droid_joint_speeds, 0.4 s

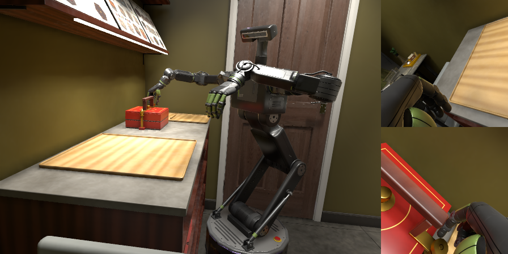R joints 60 86 -55 103 64 -68 45, 465 -507 991, 0 0 -100, 90 -43 0, 15, tips 8 26 125, 22 69 125, 7 45 69, -10 41 63, -21 41 56. L joints 87 67 -76 123 50 -82 69, 503 293 1048, 20 5 -98, -95 -22 -21, 24, tips 15 -27 124, 21 -66 125, 4 -67 126, -12 -66 122, -27 -69 109. Torso joints 408. Base. Camera 1006 1049 1196, -46 -86 -22, -89 46 4

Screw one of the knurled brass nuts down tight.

[0.00, 0.00, 0.00, 0.00, 0.00, 0.00, 0.00, 1.00, 0.007, 0.030, -0.002, -0.007, -0.031, -0.004, 0.000, 0.000, 0.000, 0.000, 0.000, 0.000, 0.000, 0.000, 0.000, 0.00, 0.00, 0.00, 0.00, 0.00, 0.00, 0.00, 0.74, 0.000, 0.000, 0.000, 0.000, 0.000, 0.000, 0.000, 0.000, 0.000, 0.000, 0.000, 0.000, 0.000, 0.000, 0.000, 0.000, 0.000, 0.000, 0.000]
